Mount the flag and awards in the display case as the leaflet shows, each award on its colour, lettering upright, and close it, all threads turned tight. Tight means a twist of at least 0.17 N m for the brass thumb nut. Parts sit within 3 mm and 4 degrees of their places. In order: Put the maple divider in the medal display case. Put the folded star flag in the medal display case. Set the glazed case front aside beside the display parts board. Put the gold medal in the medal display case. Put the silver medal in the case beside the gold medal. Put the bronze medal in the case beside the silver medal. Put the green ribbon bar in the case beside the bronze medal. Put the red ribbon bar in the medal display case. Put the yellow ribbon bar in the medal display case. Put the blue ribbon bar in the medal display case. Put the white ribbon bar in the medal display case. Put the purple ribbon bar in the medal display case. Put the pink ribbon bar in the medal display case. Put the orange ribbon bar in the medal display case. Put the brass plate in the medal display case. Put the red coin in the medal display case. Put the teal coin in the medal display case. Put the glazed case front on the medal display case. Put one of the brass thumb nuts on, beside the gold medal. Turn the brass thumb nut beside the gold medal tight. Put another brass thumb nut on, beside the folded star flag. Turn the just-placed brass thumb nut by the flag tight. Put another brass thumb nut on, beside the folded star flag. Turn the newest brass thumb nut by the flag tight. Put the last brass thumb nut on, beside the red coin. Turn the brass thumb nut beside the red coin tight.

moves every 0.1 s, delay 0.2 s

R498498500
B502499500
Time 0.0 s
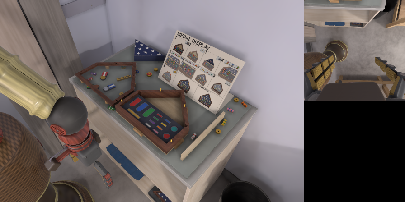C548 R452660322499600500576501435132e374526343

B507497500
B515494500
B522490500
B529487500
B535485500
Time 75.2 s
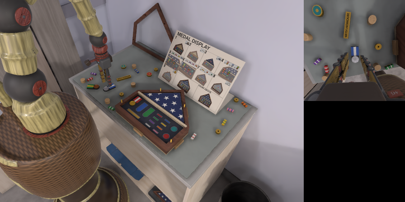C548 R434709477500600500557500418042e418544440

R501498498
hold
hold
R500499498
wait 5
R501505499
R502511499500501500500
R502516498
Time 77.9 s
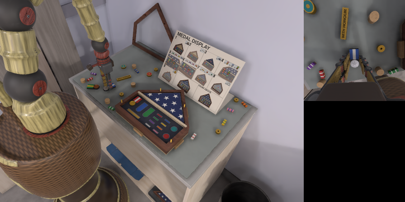C548 R435716477500600500556500417031e421549445

R529469474500496500500
R540472465500495500500
R546479459499495500500
R548484457499495499500
R549489456499495499500
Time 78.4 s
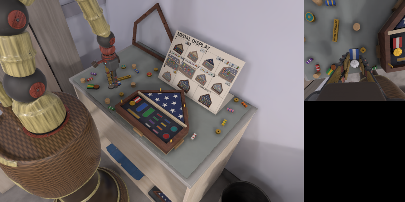C548 R447702466499600501561501420031e424539431

R549493455499495499500
R549497455499495499500
R548500456499495498500
R542505461499496498500
R534509469499496499500
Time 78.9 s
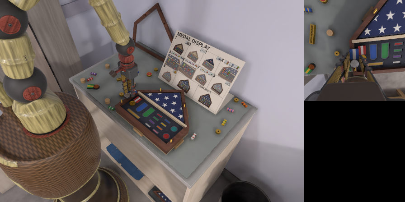C548 R469698446499600501567502425031e435536416

R523512479499497499500
R513511488499498499500
R504507495
R500502498
hold
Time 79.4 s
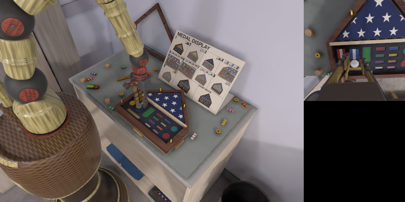C548 R485704432499600501571501429031e446540410

hold
hold
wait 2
R499499501
hold
hold
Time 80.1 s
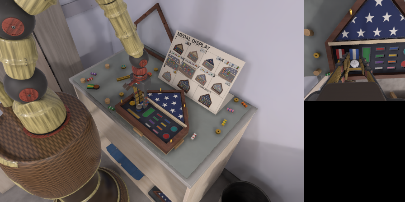C548 R485704432500600500571500429031e446540410

hold
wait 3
R498500499500499500500
R497502499
R497504499
R498504499
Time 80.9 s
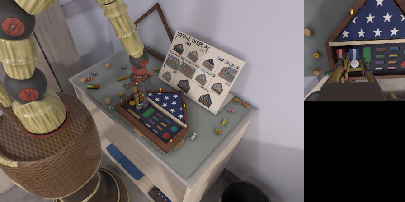C548 R484704432500600500571500430031e446541410

R499504499
R499503499
R499502500
R499501500
R499501499
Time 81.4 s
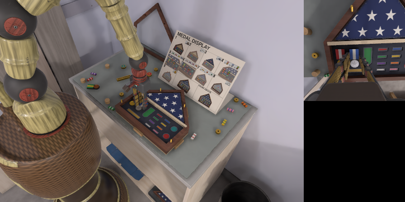C548 R484707432500600500571500430031e448542411

hold
hold
R499499499500500500510
R499499499500500500505
hold
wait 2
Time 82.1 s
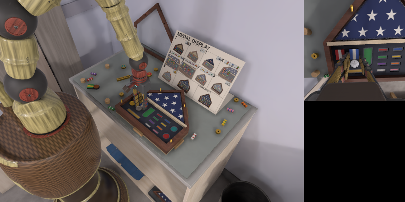C548 R484708432500600500571500430031e448543411

hold
hold
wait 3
R500494500
R499487500
R492479504500503499500
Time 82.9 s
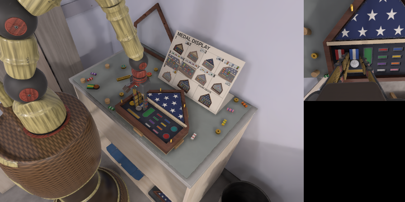C548 R484708432500600500571500430037e448543411

R480474510500508500500
R465475520500513500505
R452481529500516500500
R443489534500518501500
R440495536500518501500
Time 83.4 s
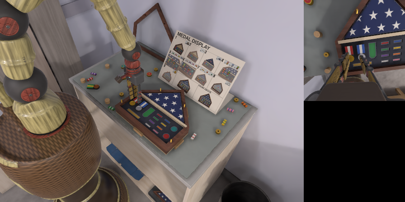C548 R475698438501600500562500421037e439536411

R440499536501518501500
R440502536501517501500
R440505535501517502500
R440508535501517502500
R440511535502518502500
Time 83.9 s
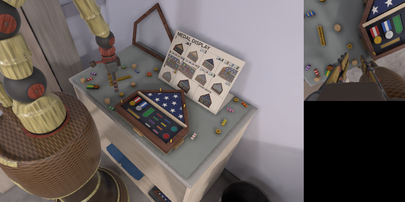C548 R446697456502600499535498406042e422533420

R441513535502518501500
R446515531501518502500
R453516527501516502500
R465517519501513502500
R478516512501509501500
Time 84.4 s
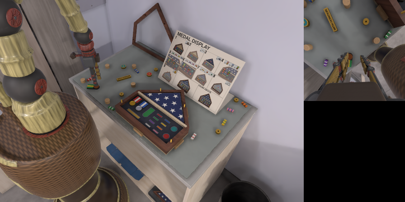C548 R418703474501600499505499400042e408537434

R489511505501505501500
R496505501501502501500
hold
hold
hold
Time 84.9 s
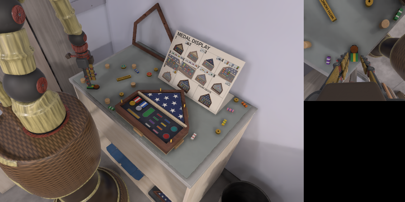C548 R409709479501600499494499400042e403543442

hold
hold
hold
R501498498
hold
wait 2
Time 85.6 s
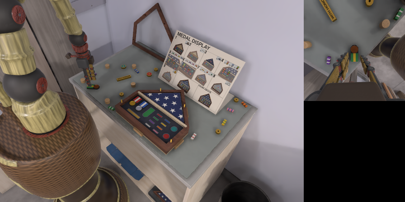C548 R409709479500600500494500400042e403543442

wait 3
R502505499500502500500
R503511498500504500500
R503516498
R501516498
R500512498
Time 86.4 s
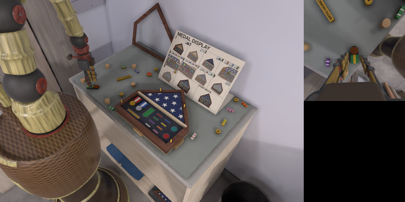C548 R410712479500600499491499400042e404545444

R500507498501500500484
hold
hold
hold
hold
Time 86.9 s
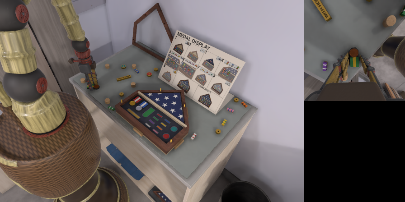C548 R411717479500600500490500400042e405549448

hold
hold
hold
R500497499
R500491498500501500493
R502481497500502500504
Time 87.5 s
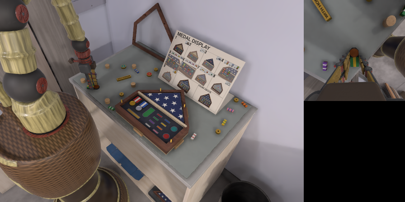C548 R411717479500600500490500400032e405549448

R510469493500510500500
R520461486500519500500
R535461477500531500500
R547465468500539500500
R556472463499543500500
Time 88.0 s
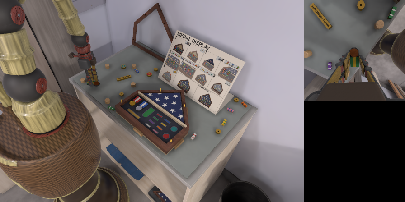C548 R414707477500600500477501403031e406541438

R559479461499543500500
R560485460499543500500
R560489460499542499500
R561492459499542499500
R561496458498542499500
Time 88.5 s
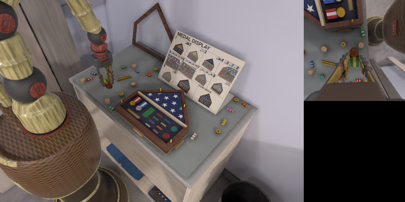C548 R440694459499600501419500441031e417531419

R562499458498542499500
R562503458499543499500
R560508459499544499500
R557512461499544499500
R548516467498540499500
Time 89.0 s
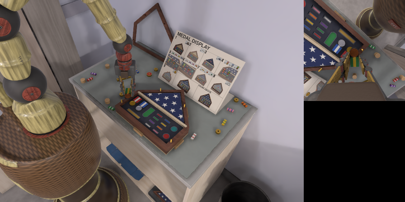C548 R470693439499600501401498510031e431532409

R538519474499534498500
R523520483499523498500
R512517491499513499500
R503510496499506499500
hold
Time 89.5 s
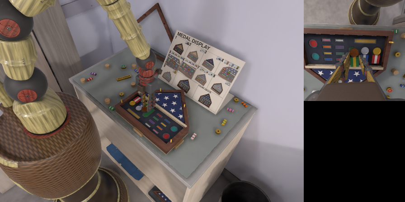C548 R492701424499600501426499567031e448540404

hold
hold
hold
hold
R499499500
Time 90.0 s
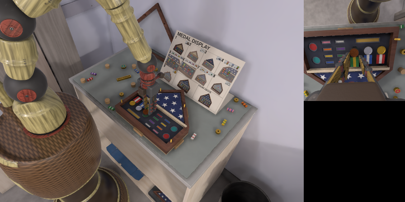C548 R493704423500600500429500571031e450542404

R498499500
hold
hold
R499498500
hold
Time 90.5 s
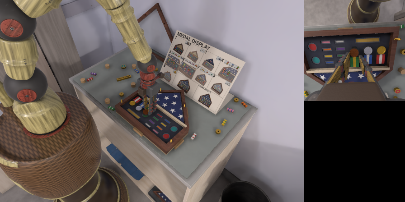C548 R493704423500600500429500571031e450542405

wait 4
R498500500
R497503500500499500500
R497504500
R498504499
R499504499
R499504499
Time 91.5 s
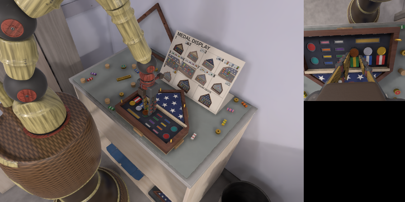C548 R493705423500600500428500570031e451543405

R499502500
R499501500
hold
hold
R499500500501500500510
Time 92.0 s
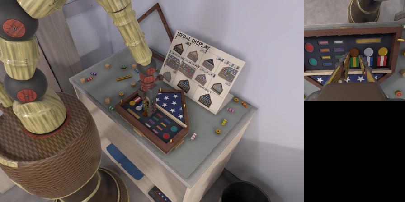C548 R493707423500600500429500570031e452544406

R499500500501500500506
hold
hold
hold
hold
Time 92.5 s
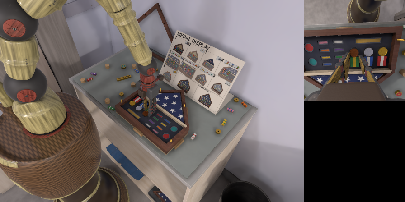C548 R493707423500600500429500570031e452544406

hold
hold
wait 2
R499494499
R498487499
R496475500500496500500
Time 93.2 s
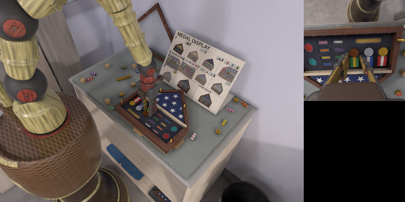C548 R493708423500600500429500570038e453544406

R491463502500489500500
R482455505500479499484
R469455508499467500500
R459461511499459500500
R454471512499456501500
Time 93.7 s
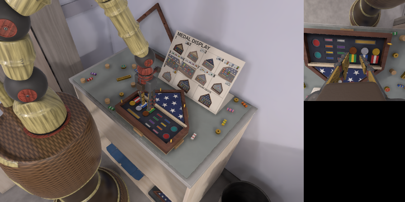C548 R491697424500600501422500563038e442535402

R451482512500456501500
R450492513500455501500
R450501513500455501500
R450511512500455501500
R452523511500456502500
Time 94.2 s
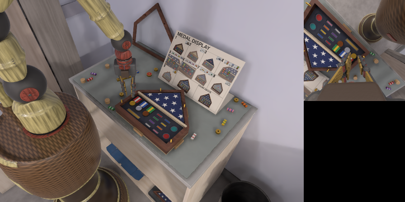C548 R470682430501600500400501497023e421525399

R456536510500457501500
R465545507500463501500
R476548505501473501500
R487541502501483501500
R494531499
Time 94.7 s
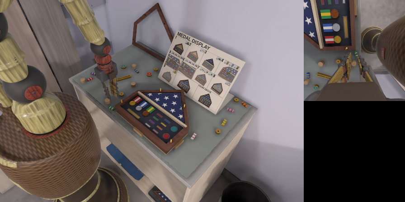C548 R446696436501600499434500425022e419530409

R498518498
hold
hold
hold
hold
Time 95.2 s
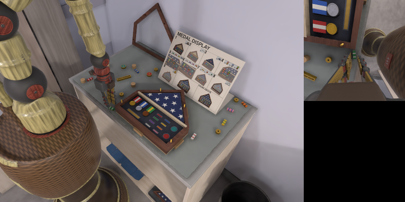C548 R442710437500600500446500416022e427539419

hold
hold
hold
R501499498
hold
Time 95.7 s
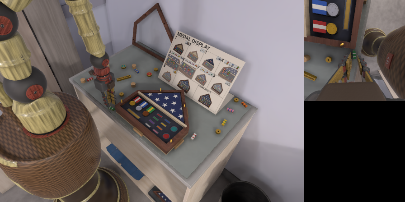C548 R442709437500600500446500416022e427539419

hold
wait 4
R500505499500498500500
R500511499500497500500
R500516499500497500500
R500515498
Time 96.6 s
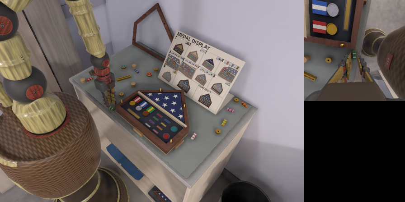C548 R443710437500600500447500415022e427540420

R499511498
R500506498500500500486
R499503498
hold
hold
